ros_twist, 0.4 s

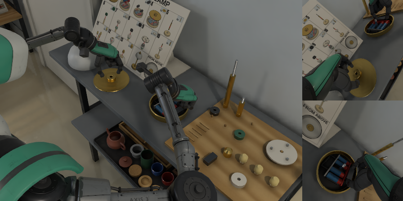R 593 -156 17, -1 0 -100, 98 -19 -1, 22, tips 15 21 124, 15 71 125, 6 45 63, -10 42 56, -22 42 51. L 577 143 25, 0 0 -100, -85 53 0, 29, tips 15 -17 124, 15 -77 125, 6 -44 75, -10 -40 66, -21 -39 59. Base. Camera -13 -540 770, 55 45 -71, 64 -77 1

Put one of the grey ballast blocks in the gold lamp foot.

right_twist: {linear: {x: 0.000, y: 0.002, z: -0.004}, angular: {x: 0.00, y: 0.00, z: 0.00}}
right_gripper: {position: 0.007}
right_thumb: {thumb_x: 0.000, thumb_y: 0.000, thumb_z: 0.000}
right_index: {index_x: -0.001, index_y: 0.003, index_z: 0.001}
right_middle: {middle_x: 0.000, middle_y: 0.000, middle_z: 0.000}
right_ring: {ring_x: 0.000, ring_y: 0.000, ring_z: 0.000}
right_little: {little_x: 0.000, little_y: 0.000, little_z: 0.000}
left_twist: {linear: {x: 0.000, y: 0.000, z: 0.000}, angular: {x: 0.00, y: 0.00, z: 0.00}}
left_gripper: {position: 0.029}
left_thumb: {thumb_x: 0.000, thumb_y: 0.000, thumb_z: 0.000}
left_index: {index_x: 0.000, index_y: 0.000, index_z: 0.000}
left_middle: {middle_x: 0.000, middle_y: 0.000, middle_z: 0.000}
left_ring: {ring_x: 0.000, ring_y: 0.000, ring_z: 0.000}
left_little: {little_x: 0.000, little_y: 0.000, little_z: 0.000}
cmd_vel: {linear: {x: 0.000, y: 0.000}, angular: {z: 0.000}}
